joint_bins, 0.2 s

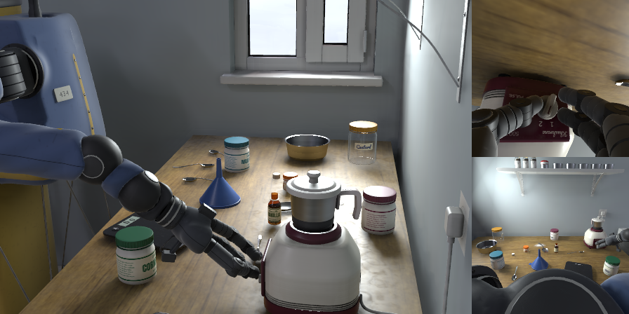R joints 101 78 -110 97 -32 8 -2, 881 -566 65, 67 36 -65, -44 89 4, 20, tips 0 -22 176, 15 20 178, -15 21 179. Torso joints 506. Base. Camera 1187 -1564 618, -30 91 -30, 95 31 -2

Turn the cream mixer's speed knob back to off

128 128 128 128 128 128 128 32 128 128 128 128 128 128 128 127 128 128 128 128 128
